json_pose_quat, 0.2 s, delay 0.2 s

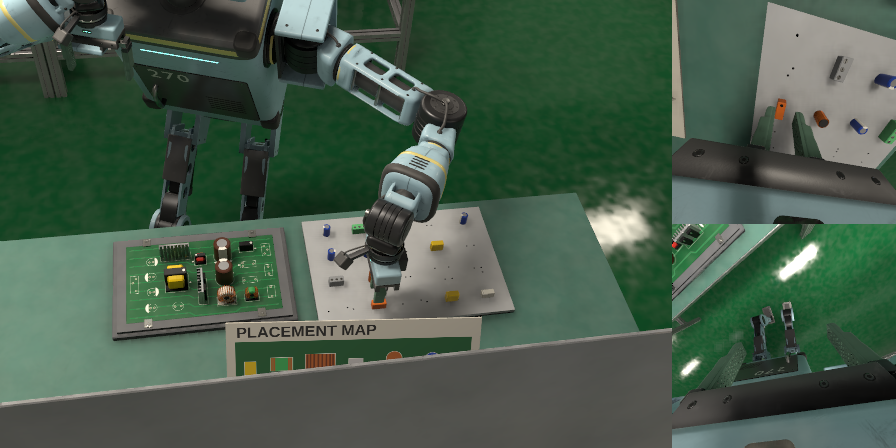R 269 -129 1149, 0 0 -100, 0 -100 0, 110. L 507 496 913, 0 -1 -100, -94 -34 0, 25. Base. Camera 1500 529 2267, -64 -8 -76, -19 98 6
{"right": {"position": [0.269, -0.129, 1.149], "rotation": [0.000, -1.000, 0.000, -0.001], "gripper": 0.110}, "left": {"position": [0.507, 0.496, 0.913], "rotation": [0.003, 0.819, -0.574, 0.002], "gripper": 0.025}, "base": [0.000, 0.000, 0.000]}

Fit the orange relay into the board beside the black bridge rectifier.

{"left": {"position": [0.510, 0.502, 0.904], "rotation": [0.000, 0.819, -0.574, 0.001]}}
